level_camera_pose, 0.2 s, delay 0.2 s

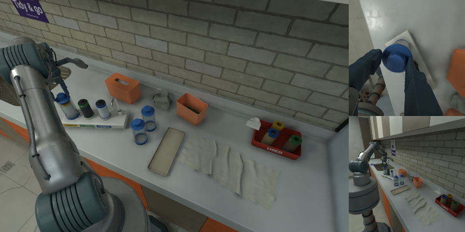R -589 696 749, 0 100 0, 74 0 67, 56. Base. Camera 901, 1 76 65, 100 -1 0
R353674437500600500574500567056 B500500500

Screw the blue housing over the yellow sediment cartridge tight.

R353674438500600500571500571056
